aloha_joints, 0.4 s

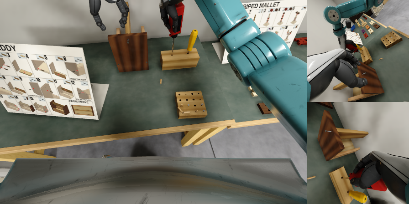R joints 76 2 -40 61 32 -89 2, 638 -68 1034, -6 -22 -97, 86 48 -16, 24, tips 12 23 124, 21 51 119, 4 74 125. L joints 110 40 -98 88 112 -56 -27, 552 132 1099, 8 3 -100, -36 93 0, 47, tips 15 -15 124, 21 -77 125, 4 -78 125. Torso joints 327. Base. Head 0 62. Camera 126 0 1364, 47 0 -88, 0 -100 0
[1.924, 0.698, -1.711, 1.529, 1.949, -0.973, -0.469, 0.49, 0.015, -0.015, 0.124, 0.021, -0.077, 0.125, 0.004, -0.078, 0.125, 1.320, 0.033, -0.705, 1.057, 0.560, -1.557, 0.040, 0.25, 0.012, 0.023, 0.124, 0.021, 0.051, 0.119, 0.004, 0.074, 0.125, 0.327, 0.000, 0.000, 0.000, 0.000, 1.084]

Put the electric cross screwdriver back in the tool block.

[1.924, 0.699, -1.711, 1.530, 1.949, -0.973, -0.469, 0.49, 0.015, -0.015, 0.124, 0.022, -0.077, 0.126, 0.004, -0.078, 0.125, 1.346, 0.012, -0.680, 0.920, 0.569, -1.500, 0.028, 0.10, 0.016, 0.057, 0.112, 0.020, 0.046, 0.116, 0.005, 0.057, 0.120, 0.327, 0.000, 0.000, 0.000, 0.001, 1.083]
